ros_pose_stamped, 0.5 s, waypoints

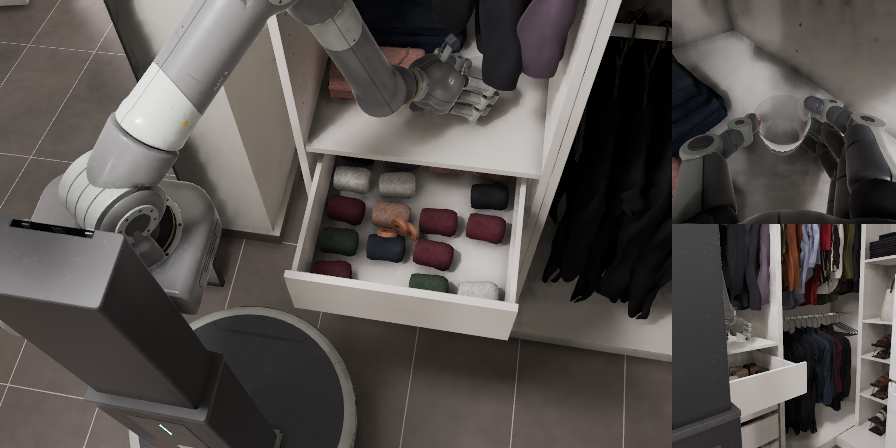R 580 -488 255, 59 -60 -54, -72 -70 0, 60, tips 0 -44 176, 30 34 178, 0 40 178, -30 38 178. Camera -393 -494 1465, 44 16 -88, 19 -98 -8
pose: {position: {x: 0.5804, y: -0.4876, z: 0.2550}, orientation: {x: 0.808, y: -0.341, z: 0.442, w: 0.186}}
gripper: {position: 0.0602}
thumb: {thumb_x: 0.0000, thumb_y: -0.0440, thumb_z: 0.1758}
index: {index_x: 0.0303, index_y: 0.0341, index_z: 0.1782}
middle: {middle_x: 0.0000, middle_y: 0.0396, middle_z: 0.1781}
ring: {ring_x: -0.0303, ring_y: 0.0383, ring_z: 0.1781}

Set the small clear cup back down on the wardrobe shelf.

pose: {position: {x: 0.5797, y: -0.4879, z: 0.2546}, orientation: {x: 0.809, y: -0.340, z: 0.442, w: 0.186}}
gripper: {position: 0.0788}
thumb: {thumb_x: 0.0000, thumb_y: -0.0528, thumb_z: 0.1758}
index: {index_x: 0.0303, index_y: 0.0493, index_z: 0.1783}
middle: {middle_x: 0.0000, middle_y: 0.0494, middle_z: 0.1780}
ring: {ring_x: -0.0303, ring_y: 0.0491, ring_z: 0.1781}
